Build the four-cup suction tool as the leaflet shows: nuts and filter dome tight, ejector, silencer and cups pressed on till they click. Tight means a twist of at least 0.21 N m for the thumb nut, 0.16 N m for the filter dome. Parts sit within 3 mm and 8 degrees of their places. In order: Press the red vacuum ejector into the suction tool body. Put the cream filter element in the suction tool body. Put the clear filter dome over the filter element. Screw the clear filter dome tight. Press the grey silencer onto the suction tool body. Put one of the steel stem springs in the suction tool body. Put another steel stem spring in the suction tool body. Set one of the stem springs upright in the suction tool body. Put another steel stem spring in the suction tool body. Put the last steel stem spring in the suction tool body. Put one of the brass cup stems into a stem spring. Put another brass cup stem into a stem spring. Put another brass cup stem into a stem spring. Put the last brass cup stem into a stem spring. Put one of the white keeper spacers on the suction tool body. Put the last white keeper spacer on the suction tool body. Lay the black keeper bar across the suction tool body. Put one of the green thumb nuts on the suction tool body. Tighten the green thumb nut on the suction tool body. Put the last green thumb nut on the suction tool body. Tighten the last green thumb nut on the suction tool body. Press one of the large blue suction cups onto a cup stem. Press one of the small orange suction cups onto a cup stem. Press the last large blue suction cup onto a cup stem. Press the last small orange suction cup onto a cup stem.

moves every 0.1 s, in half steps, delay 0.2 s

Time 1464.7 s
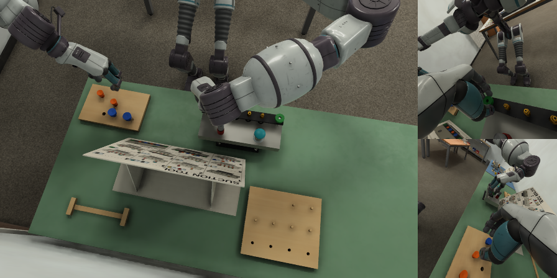C569 R408705385500600500594500465040t522528653i534589654m509588655e310659477 L490713365499600500542500409021t522463653i533422654m509422654e593651394

L498500502500554498500
L498500502500554498500
L498500502500552498500e457500478
L498498502502552498500e459502479
L498498502502552498500e462502481
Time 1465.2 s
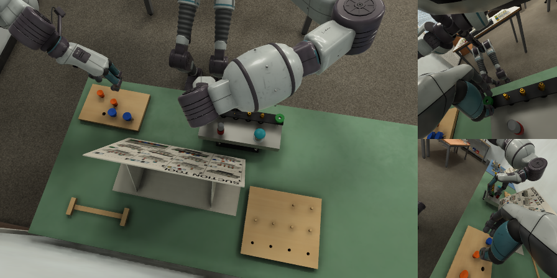C569 R407705385500600500594500465040t522528653i534589654m509588655e310659477 L490713365499600500498500400021t521463653i533422654m509422654e582650388

L498498502500548498500
L498500502500538498500
L498500502500528498500
L498498502500520500500
hold
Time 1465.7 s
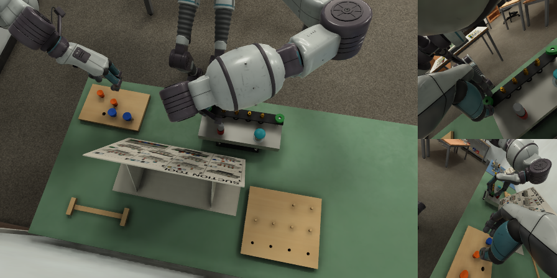C569 R407705385500600500594500465040t522528653i534589654m509588655e310659477 L490713365500600500463500407021t521463653i533422654m509422654e575650384

hold
Lt500486497i500505499
Lt500494499i500502500m500502499
Lt500500499i499500500m500499500
Lt500501500i499499500
Lm500499500
Lt499500500i500499500m500499500
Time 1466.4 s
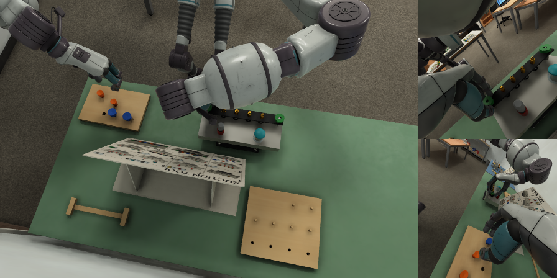C569 R407705385500600500594500465040t522528653i534589654m509588655e310659477 L490713366500600500459500409024t521465654i533422655m509421654e575649384

L500500500t500501500i500498500m500498500
Lt500503500i500496500m500497500
Lt500503499
Li500498500
Lm500499500
L500498500500496500500t500499500m500499500
L500496500500490500500i501499500
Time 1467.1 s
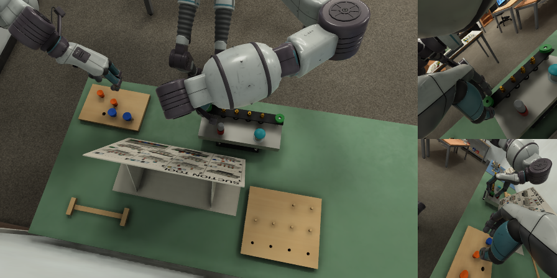C569 R407705385500600500594500465040t522528653i534589654m509588655e310659477 L490713366500600500459500409031t521469653i533417655m509418654e575649384

L500492500500480500500
L500492500500472500500
L500492502500464500500
L500492502500460500500
L500494502500456500500e531504514
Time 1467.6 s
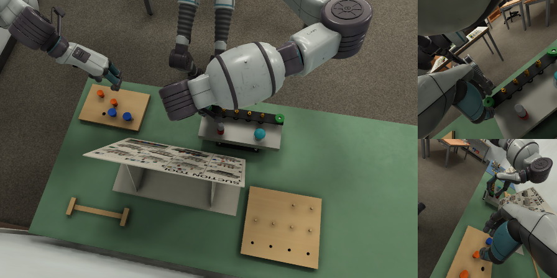C569 R407705385500600500594500465040t522528653i534589654m509588655e310659477 L490712366500600500473500404031t521468653i534416655m509417654e578649386

L500496500500452500500e536510516
L500500500500442502500
L500500498500432502500
L502500500500426502500
L502498500500424502500
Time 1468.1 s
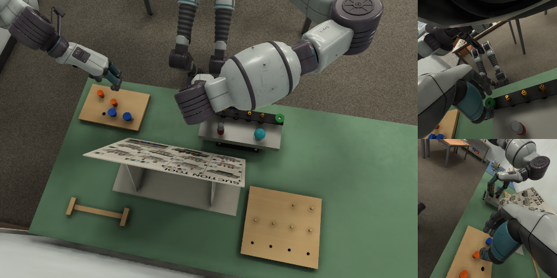C569 R407705385500600500594500465040t522528653i534589654m509588655e310659477 L490711366501600500516500401031t521468653i534416655m509417654e587649390

L502498502500424502500
L502500500500424502500
L500500500498424502500
L500500500498424502500e565502553
L500498502498424502500
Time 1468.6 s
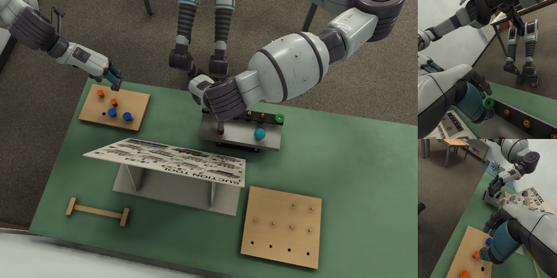C569 R407705385500600500594500465040t522528653i534589654m509588655e310660477 L490711366501600501573499432031t521468653i534416655m509417654e602648401

L502500502498424502500
L502500500498426502500
L500500500498426502500
L500498500498426502500
L500498502496426503500e526474542
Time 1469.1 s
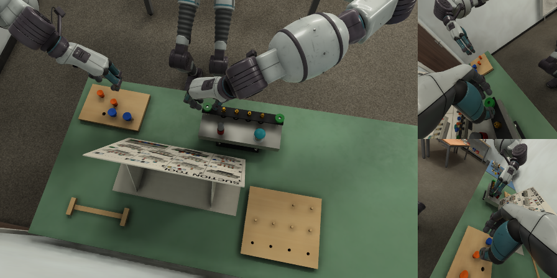C569 R407705385500600500594500465040t522528653i534589654m509588655e310660477 L490711366501600501600499491031t521468653i534416655m509417654e614645413

L500500502496428501500e518472533
L500500502498432500500
L500498500498434500500
L500500500498434500500e493476503
L498500500498430498500e486484492
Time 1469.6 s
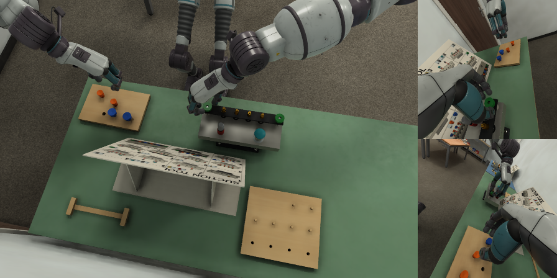C569 R407705385500600500594500465040t522528653i534589654m509588655e310660477 L490711366500600501586499550031t521468653i534416655m509417654e617637420

L498500500498428498500e474480480
L500500500498426498500e462468472
L500496498498424498500e449458465
L498498500497424496500e435454457
L498500500497424496500e428466451
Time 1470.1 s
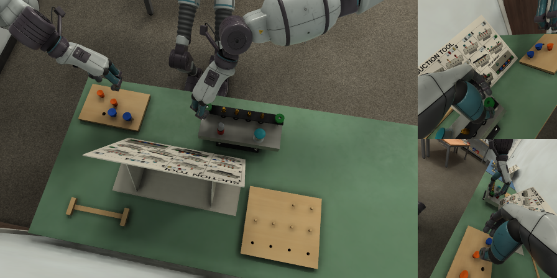C569 R407705385500600500594500465040t522528653i534589654m509588655e310659477 L490711366499600501541499591031t521468653i534416655m509417654e611631416

L498500498497426496500e423468449
L500502498499434496500e426470453
L500500500499442496500
L500502500499450496500
L500504500499456496500
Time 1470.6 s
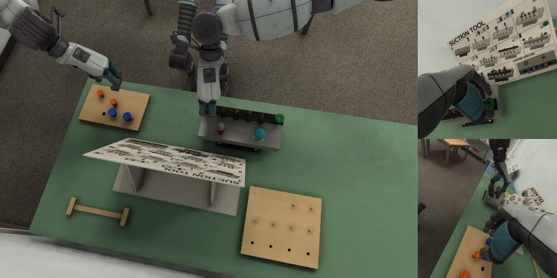C569 R407705385500600500594500465040t522528653i534589654m509588655e310660477 L490711366499600500481499598031t521468653i534416655m509417654e594623405

L498508498500462498500
L498508498500466498500
L500508500500474498500
L500506502502482498500e477502486
L500506502502490498500
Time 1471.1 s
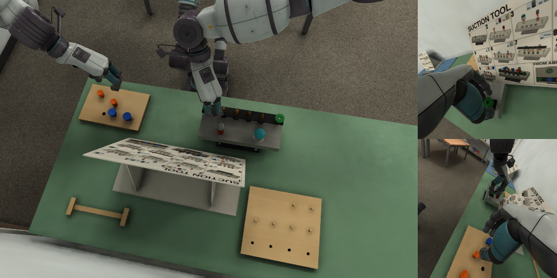C569 R407705385500600500594500465040t522528653i534589654m509588655e310660477 L490712366499600500448500585031t521468653i534416655m509417654e583619400

L502504500500494498500
hold
L500500500
hold
Lt500496500i500504500m500503500
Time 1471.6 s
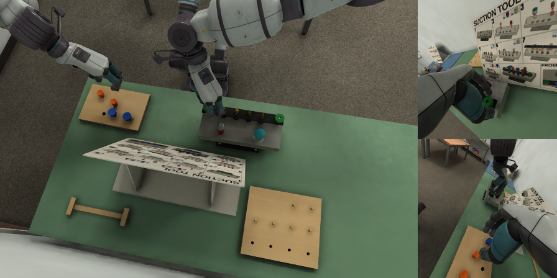C569 R407705385500600500594500465040t522528653i534589654m509588655e310660477 L490713366500600500442500581031t521468653i534416655m509417654e581620399

Lt500495500i500505500m500504500
Li500505500m500504500
Lt500499500i500505500m500504500
Lt500501500i500505500m500499500
Li500505500m500499500
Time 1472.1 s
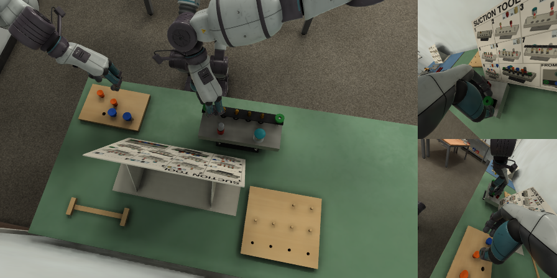C569 R407705385500600500594500465040t522528653i534589654m509588655e310660477 L490713366500600500442500582023t521465653i534422655m509421654e581620399

Lt501495499i499501499m500502499
Lt501489498i499503499m500505499
Lt501490498i499502499m500504499
Lt501493498
Lt501493498i499504499
Lt501491498m500504499
hold
Li499505499m500505499
L502500502500506500500
L502500500500514500500
L502502500500524500500
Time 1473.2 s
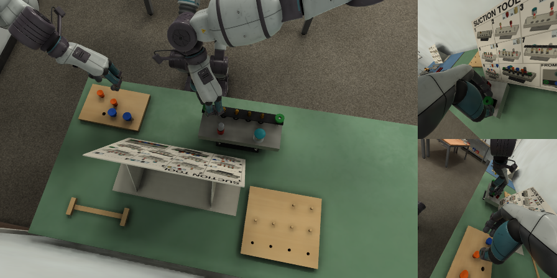C569 R407705385500600500594500465040t522528653i534589654m509588655e310660477 L490713366500600500443501582020t522463653i534423655m509421655e581620399

L500502500502534502500t500489497i499505498m499505498
L500502500500544502500
L500500500500550502500t500487497i499506498e558524526
L500500500500552500500t500486496m500505498e562528527
L500500500500552500500
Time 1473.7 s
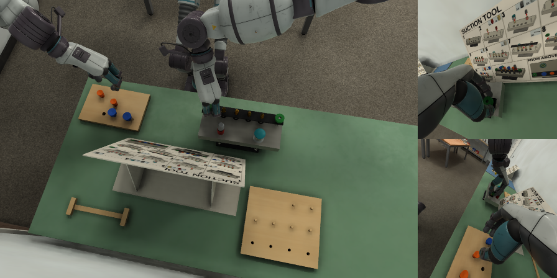C569 R407705385500600500594500465040t522528653i534589654m509588655e310660477 L490713366500600500471500596020t522463653i533423655m508422654e591622403

L502500500500552502500i499507498
L502500500500552502500
L502500500500552502500
L502502500500552502500
L500500500500554502500e553538533
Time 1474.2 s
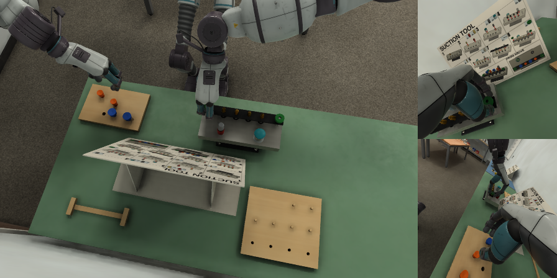C569 R407705385500600500594500465040t522528653i534589654m509588655e310660477 L490713366501600500515500599020t522463653i534423655m509422654e604629411

L500500500500554502500
L502500500500552502500t499487497m500506498
L502500500500552502500
L500500498500552502500
L500500498502552502500
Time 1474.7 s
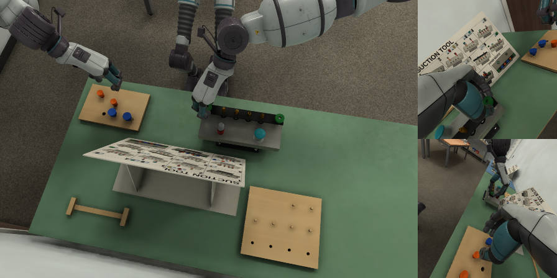C569 R407705385500600500594500465040t522528653i534589654m509588655e310660477 L490713366501600499557500582019t521462653i534423655m509422654e614636418

L502500498502552502500e518524509
L500500498502552502500
L500500498500552502500
L500500498500552502500
L500500498502554502500
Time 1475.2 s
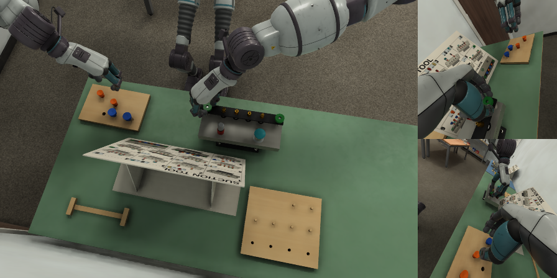C569 R407705385500600500594500465040t522528653i534589654m509588655e310660477 L490713366501600499587500549019t521463653i534424655m509422654e618640419

L500500498502554502500
L500500498502552500500
L500500498500552500500e485526472
L500500500502552500500e480526469
L500500500502552500500
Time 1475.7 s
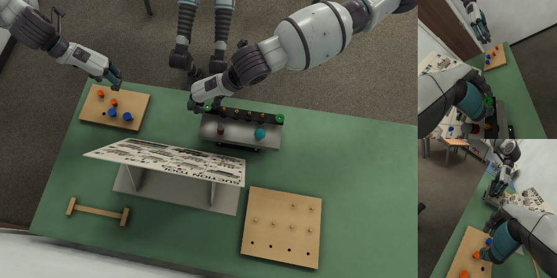C569 R407705385500600500594500465040t522528653i534589654m509588655e310659477 L490713366500600499600500505019t521463653i534424655m509422654e616645415

L498500498502552500500
L498500498502554500500
L498500500502554500500
L498500500502552500500
L498500500502552498500
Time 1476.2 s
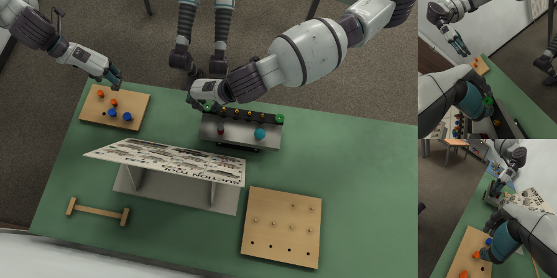C569 R407705385500600500594500465040t522528653i534589654m509588655e310660477 L490713366499600499592500460019t521463653i534424655m509422654e609649407

L498500498500552498500
L496500501500554498500
L498500500502552498500
L498500500502552498500e453504464
L498500500502552498500e455508466
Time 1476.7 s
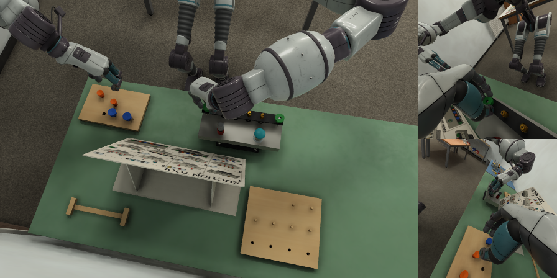C569 R407705385500600500594500465040t522528653i534589654m509588655e310660477 L490713366499600499565500424019t521463653i534424655m509422654e599650398

L498500500500554498500
L498500500500554498500
L498500500500552498500
L498500500502552498500
L498500500502552498500
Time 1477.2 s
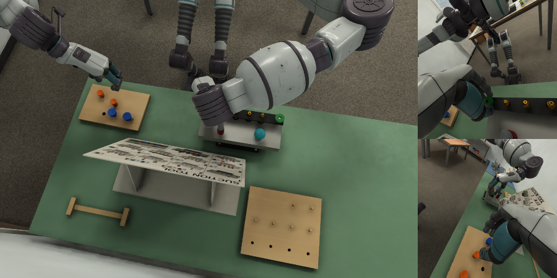C569 R407705385500600500594500465040t522528653i534589654m509588655e310660477 L490713366499600500525500403019t520463653i534424654m509422654e589650391

L498500500500552498500
L498500502500552498500
L496500503500552498500e462502481
L498500502500548498500
L498500502500540498500
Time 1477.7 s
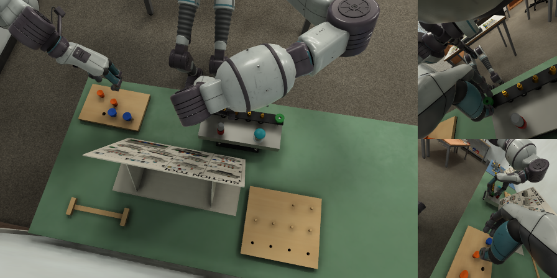C569 R407705385500600500594500465040t522528653i534589654m509588655e310660477 L490713366499600501481500402019t521463653i534424654m509422654e579650386

L498500502500528498500
L498500502500518498500
L498500502500510498500
hold
hold
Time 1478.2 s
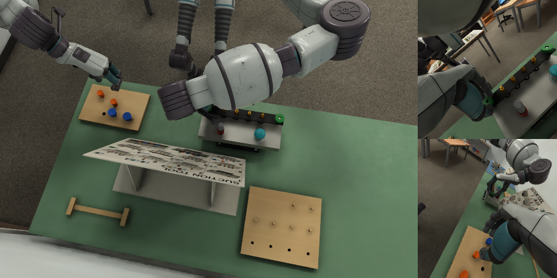C569 R407705385500600500594500465040t522528653i534589654m509588655e310660477 L490713366499600501459500409019t521463653i534424654m509422654e575650384

Lt501490497i499504499m500504498
Lt500497500i500501500m500501500
Lt500501500i500499500m500499500
hold
Li500499500m500499500
Lt499500500i500499500m500499500
Lt499503500i500496500m500496500
Lt500505500i500493500m500495500
Lt500504499
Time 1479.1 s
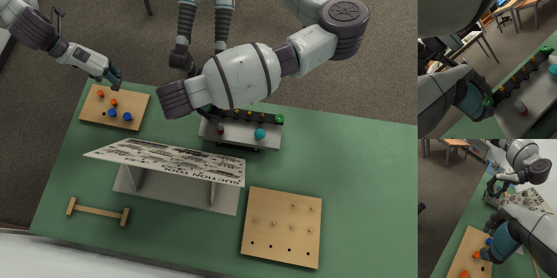C569 R407705385500600500594500465040t522528653i534589654m509588655e310660477 L490713366500600501459501409025t521466654i534421655m509420654e575649384

Lt501501499i500497500
hold
L500498500498494500500t500499500
L500494500498486500500
L502492502500476500500
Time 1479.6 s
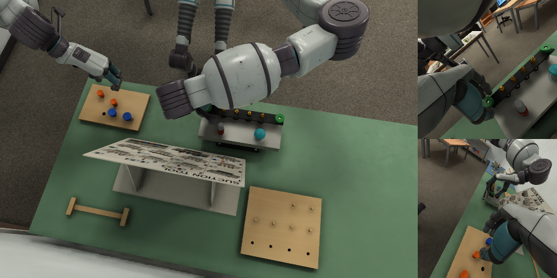C569 R407705385500600500594500465040t522528653i534589654m509588655e310660477 L490713366500600500460500408032t521469653i534416655m509416655e575649384

L502492502502468500500t500499500
L502492500500462500500
L500490500500458500500
L500494500500454500500e533508514
L500498500500448502500
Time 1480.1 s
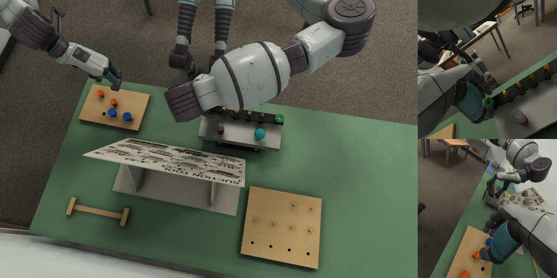C569 R407705385500600500594500465040t522528653i534589654m509588655e310660477 L490711366501600500487500401032t521468653i534416655m509416655e580648387

L500500498500438502500
L502502500500430502500
L500500500500426502500
L500498500500424502500
L500498502500424502500
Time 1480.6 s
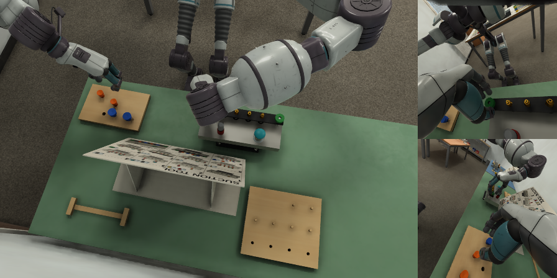C569 R407705385500600500594500465040t522528653i534589654m509588655e310659477 L490711366501600500540500408032t521468653i534416655m509416655e591649393

L502500500498424502500e568504550
L502500500498424502500
L502500500498424502500
L500498500498424502500
L500500502498424502500
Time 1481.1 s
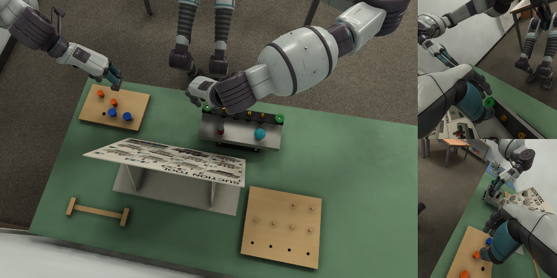C569 R407705385500600500594500465040t522528653i534589654m509588655e310659477 L490711366501600500588499452032t521468653i534416655m509416655e606648405

L500500502498424502500
L500500500498426502500e542484549
L500500500498426502500
L500500500498428502500
L500496502496430501500
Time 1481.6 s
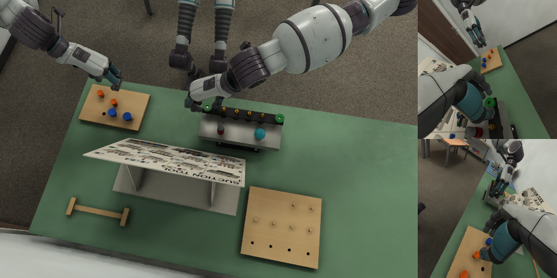C569 R407705385500600500594500465040t522528653i534589654m509588655e310660477 L490711366501600501599499516032t521468653i534416655m509416655e616643416

L501498504498432500500e504466522
L500500502498434500500e498470511
L500502500498434500500e491484498
L500500500498430498500e482482489
L500500500498426498500e469478477
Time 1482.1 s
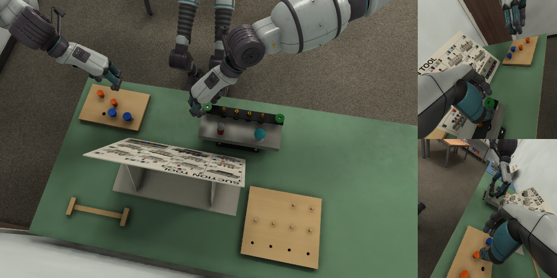C569 R407705385500600500594500465040t522528653i534589654m509588655e310659477 L490711366499600501573500568032t521468653i534416655m509416655e617635420

L498498500498424498500e456464470
L498498500498424498500e442456462
L500502500497424496500e432460454
L500500498497424496500e427466449
L500498498499430496500e423468449
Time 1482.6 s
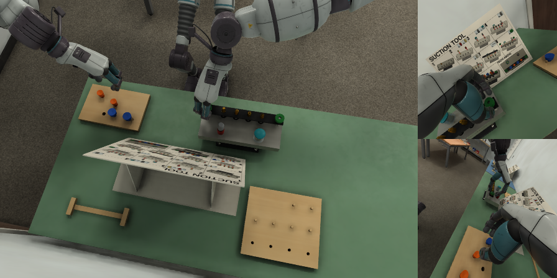C569 R407705386500600500594500465040t522528653i534589654m509588655e310660477 L490711366499600501517499599032t521468653i534416655m509416655e606628413

L500500500499438496500e425468457
L498500500499446496500e430470464
L500504502499452496500
L500506500499458496500
L500508500500464498500
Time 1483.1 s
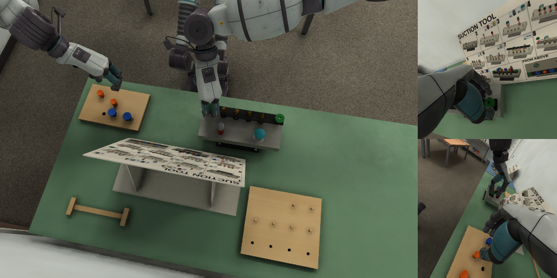C569 R407705385500600500594500465040t522528653i534589654m509588655e310660477 L490711366499600500465500594031t521468653i534416655m509416655e591622404

L500508500500470498500
L500508500502476498500
L500508500502484498500
L500506500500492498500
L500502500500496498500
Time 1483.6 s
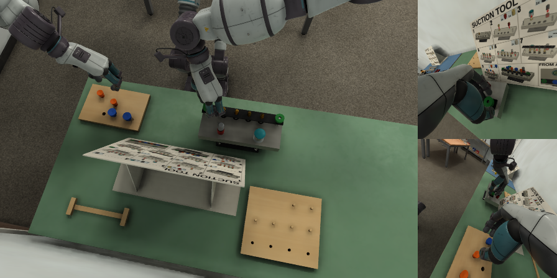C569 R407705385500600500594500465040t522528653i534589654m509588655e310660477 L490713366500600500443500582031t521468653i534416655m509416655e582619399

L500500500
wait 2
Lt500497500i500504500m500504500
Lt500496500i500506500m500505500
Lt500496500m500505500
Lt500496500i500506500m500505500
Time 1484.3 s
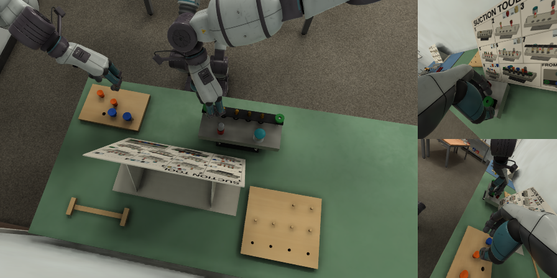C569 R407705385500600500594500465040t522528653i534589654m509588655e310660477 L490713366500600500442500581028t521467653i534418655m509418655e581619399

Lt500501500i500501500m500505500
Lm500505500
Lt500497499i499504499m500501499
Lt501489498i499507498m500503498
Lt501488497i499508498m500504497
Lt501487497m500505498
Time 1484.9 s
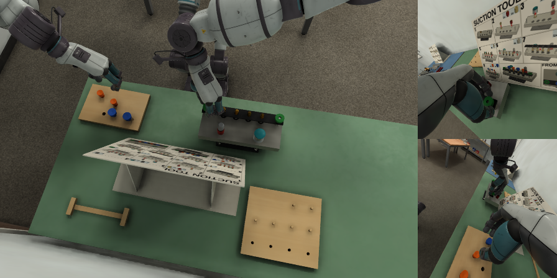C569 R407705385500600500594500465040t522528653i534589654m509588655e310660477 L490713366500600500442500581021t521464653i534423655m509424654e581619399

Lt501487497i498508498m500506498
L500500500
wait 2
L500502500500506500500
L500502500500514500500
L500502500500524500500e528514509
L500502500500532502500t502486496i499509497e539518513
L500502500500542502500t502484496i499510497m499507497e550520519
